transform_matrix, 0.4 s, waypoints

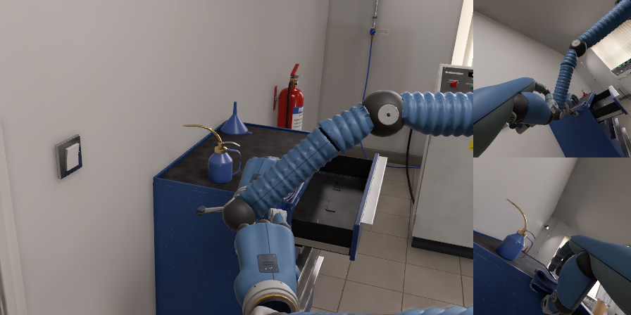R 778 -320 175, 0 -76 -65, 0 -65 76, 70, tips 23 18 198, 37 114 200, 7 114 200, -22 117 194. L 635 168 250, 32 -70 -64, -27 58 -77, 0, tips 56 -124 151, 50 -175 193, 10 -64 104, -18 -60 95. Camera 411 1042 840, 30 -88 -37, -94 -33 4
right matrix: 1.000 -0.003 -0.005 0.778 -0.006 -0.648 -0.761 -0.320 0.000 0.761 -0.648 0.175; gripper: 0.070; thumb: 0.023 0.018 0.198; index: 0.037 0.114 0.200; middle: 0.007 0.114 0.200; ring: -0.022 0.117 0.194
left matrix: -0.909 -0.268 0.321 0.635 -0.418 0.583 -0.697 0.168 0.000 -0.767 -0.641 0.250; gripper: 0.000; thumb: 0.056 -0.124 0.151; index: 0.050 -0.175 0.193; middle: 0.010 -0.064 0.104; ring: -0.018 -0.060 0.095

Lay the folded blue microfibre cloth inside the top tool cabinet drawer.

right matrix: 1.000 -0.002 -0.001 0.778 -0.002 -0.767 -0.642 -0.321 0.000 0.642 -0.767 0.202; gripper: 0.069; index: 0.037 0.113 0.200; ring: -0.022 0.116 0.194
left matrix: -0.909 -0.268 0.321 0.635 -0.418 0.583 -0.697 0.168 0.000 -0.767 -0.642 0.250; index: 0.051 -0.175 0.194; middle: 0.010 -0.064 0.103; ring: -0.018 -0.061 0.095
